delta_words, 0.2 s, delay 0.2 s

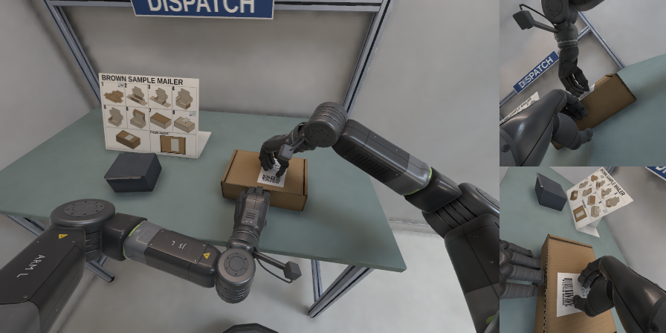R 70 405 414, 0 100 2, -70 -1 71, 24, tips 15 26 124, 21 68 125, 5 63 124, -13 68 122, -28 70 109. L 35 456 321, 15 74 65, -16 67 -72, 24, tips 15 -27 124, 21 -66 125, 4 -66 125, -12 -67 121, -28 -69 109. Base. Head -4 40. Camera 494, 0 69 73, 100 0 0

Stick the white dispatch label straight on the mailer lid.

R left 5 down 6 near 26 tipnear 1 open 2t500500501i500499500m499504501r500500500l500500500 L away 3 tipaway 0 open 4t500500500i500500500m500492502r500500500l501500500 B500500500
